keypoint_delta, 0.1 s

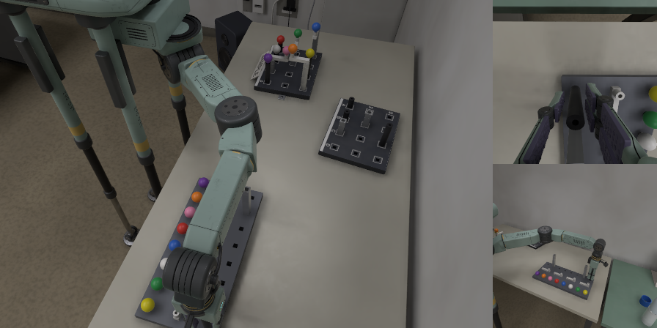R -95 813 237, 0 100 0, -96 0 29, 32. Base. Camera 876, -1 78 63, 100 1 0

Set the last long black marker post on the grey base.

R500500500469500509531500491 B500500500
